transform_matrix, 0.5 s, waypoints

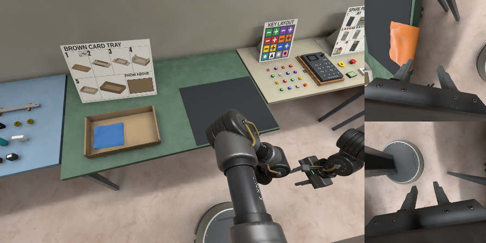R 313 -149 864, -1 20 -98, 100 8 0, 41. L 463 71 810, 57 4 -82, -82 -6 -57, 63. Base. Camera 263 389 1606, 47 -12 -88, -18 -98 4
right matrix: -0.075 0.997 -0.012 0.313 0.976 0.075 0.204 -0.149 0.204 0.004 -0.979 0.864; gripper: 0.041
left matrix: 0.071 -0.821 0.567 0.463 -0.997 -0.060 0.038 0.071 0.003 -0.568 -0.823 0.810; gripper: 0.063
base: 0.000 0.000 0.000

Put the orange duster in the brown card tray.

right matrix: -0.075 0.997 -0.012 0.313 0.976 0.075 0.205 -0.149 0.205 0.004 -0.979 0.864
left matrix: 0.072 -0.617 0.783 0.513 -0.997 -0.044 0.057 0.068 0.000 -0.786 -0.619 0.789
base: -0.001 0.000 0.000
